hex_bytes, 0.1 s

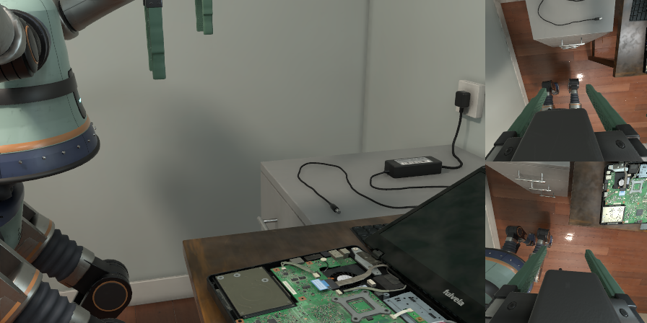R -131 110 797, 0 100 0, 22 0 -97, 78. L -78 73 1089, 0 100 0, 22 0 -97, 80. Camera 394, -1 31 95, 100 2 0

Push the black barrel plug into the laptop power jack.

82F8108348398638568558057EE800800800800000
